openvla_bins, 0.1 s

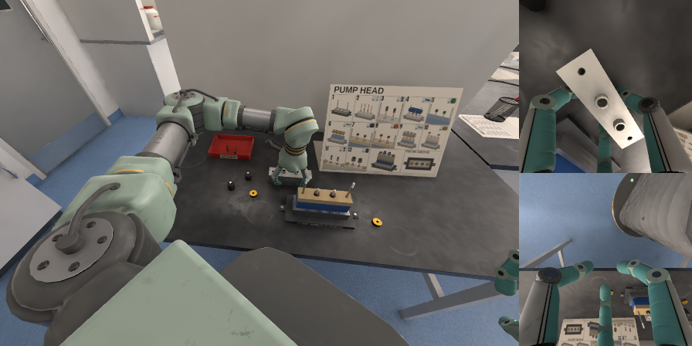R 344 180 242, 0 70 72, -80 -43 42, 41, tips 0 -29 146, 24 14 146, -24 14 146. L 105 15 662, 3 57 82, 12 -82 56, 57, tips 0 27 153, 34 -23 147, -34 -23 147. Base. Head 37 46. Camera 1332, 0 -69 -72

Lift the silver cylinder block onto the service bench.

128 128 128 128 128 128 73 128 128 128 128 128 128 128 128 128 128 129 129 128 128 128 77 128 133 130 132 122 129 123 120 130 128 128 128 128 128
